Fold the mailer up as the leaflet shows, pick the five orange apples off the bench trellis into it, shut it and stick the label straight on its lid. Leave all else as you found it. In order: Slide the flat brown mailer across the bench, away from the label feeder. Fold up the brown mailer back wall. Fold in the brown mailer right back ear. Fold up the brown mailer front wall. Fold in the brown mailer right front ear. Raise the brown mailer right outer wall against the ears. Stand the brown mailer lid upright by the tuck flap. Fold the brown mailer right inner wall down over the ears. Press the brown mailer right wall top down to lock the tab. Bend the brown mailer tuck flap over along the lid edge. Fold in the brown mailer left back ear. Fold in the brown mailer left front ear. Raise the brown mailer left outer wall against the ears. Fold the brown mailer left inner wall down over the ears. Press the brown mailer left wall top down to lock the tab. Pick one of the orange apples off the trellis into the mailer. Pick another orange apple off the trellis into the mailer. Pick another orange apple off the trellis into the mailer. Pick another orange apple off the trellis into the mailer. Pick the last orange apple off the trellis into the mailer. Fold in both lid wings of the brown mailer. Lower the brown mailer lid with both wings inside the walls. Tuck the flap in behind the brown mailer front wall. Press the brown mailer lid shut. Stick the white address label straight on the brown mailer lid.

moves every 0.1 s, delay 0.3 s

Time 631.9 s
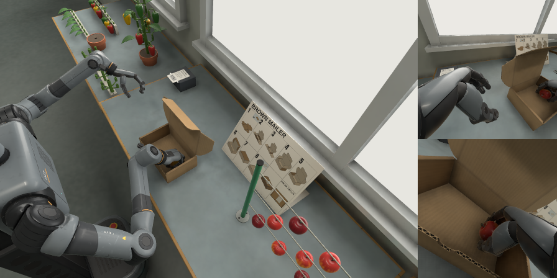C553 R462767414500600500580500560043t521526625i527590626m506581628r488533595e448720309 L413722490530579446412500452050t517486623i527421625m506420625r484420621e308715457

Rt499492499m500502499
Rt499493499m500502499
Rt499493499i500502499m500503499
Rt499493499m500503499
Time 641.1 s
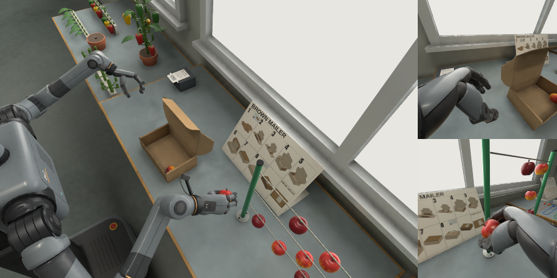C553 R515724360522582554598484484030t523534624i527585627m506576628r488533595e437711264 L413722490530579446412500452050t517486623i527421625m506420625r484420621e308715457

R452519540480483502500
R446519535481487499500
R443518534483489498500e513507538
R447516536487490498500e510507541
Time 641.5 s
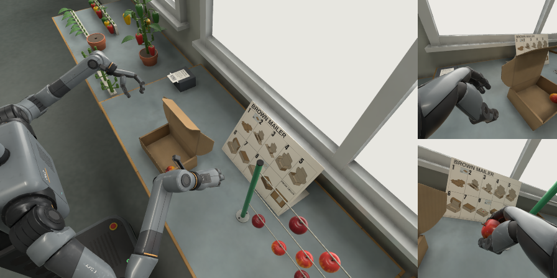C553 R499734380500597526596493527030t523534624i527585627m506576628r488533595e449708278 L413722490530579446412500452050t517486623i527421625m506420625r484420621e308715457

R452512540491489499500e507508544
R459508545495487500500e505507544
R466506548498487500500
R475509545500490500500
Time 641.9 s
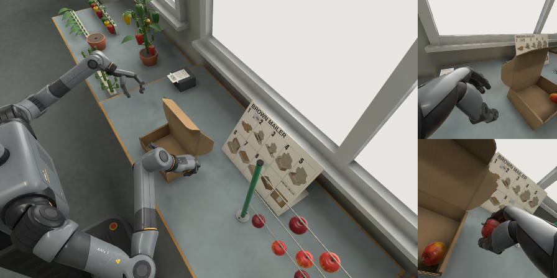C553 R476741395500600503590498543030t523534624i527585627m506576628r488533595e453711296 L413722490530579446412500452050t517486623i527421625m506420625r484420621e308714457

R483513540501493500500
R491516532501496501500
R498515523
R501509512501500500500
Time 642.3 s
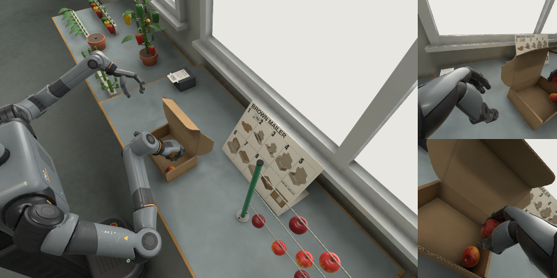C553 R462745415500600499582500558030t523534624i527585627m506576628r488533595e453714314 L413722490530579446412500452050t517486623i527421625m506420625r484420621e308715457

hold
hold
hold
R500500500
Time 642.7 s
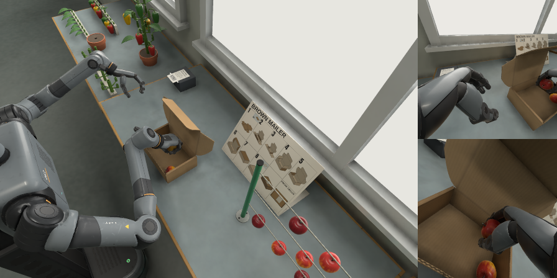C553 R461750423500600499580500560030t523534624i527585627m506576628r488533595e452715319 L413722490530579446412500452050t517486623i527421625m506420625r484420621e308715457

R501501501
R504509502
R507517504
R507521504e498502502
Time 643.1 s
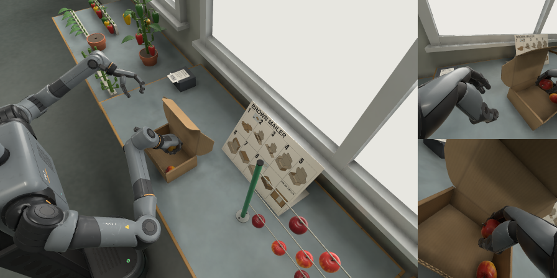C553 R461750423500600500580500559030t523534624i527585627m506576628r488533595e451715319 L413722490530579446412500452050t517486623i527421625m506420625r484420621e308715457

R505521503e498502501
R503520502
R501519501
R500517500
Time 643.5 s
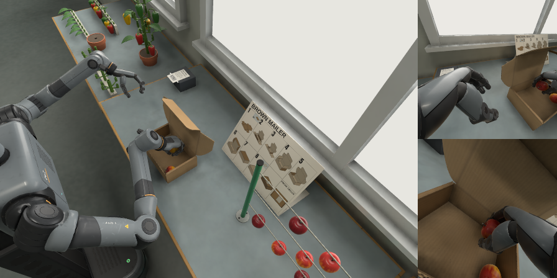C553 R463758425500600500580500560030t523534624i527585627m506576628r488533595e450716320 L413722490530579446412500452050t517486623i527421625m506420625r484420621e308715457

R500513499
R500507499
hold
R500500500
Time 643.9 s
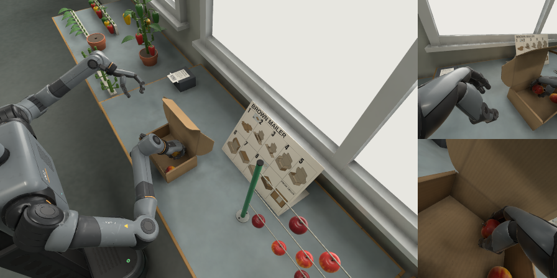C553 R464766425500600500580500560030t523534624i527585627m506576628r488533595e449718320 L413722490530579446412500452050t517486623i527421625m506420625r484420621e308715457

hold
Rt499496500i500504500m500502499
Rt498491501i501505500
Rt498491501i501505499m500502499
Rt499491501i500504500m500502499
